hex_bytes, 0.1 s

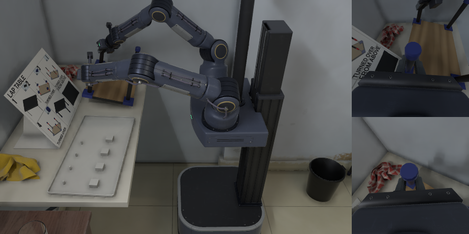R -406 774 1686, -55 63 56, 79 17 59, 22. L -403 772 1380, -22 54 81, 97 20 13, 21. Base. Camera 918, 0 59 81, 100 0 0

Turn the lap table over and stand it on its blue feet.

8677FC79887C872870FFB87C7F87AB8828208B4FED800800800
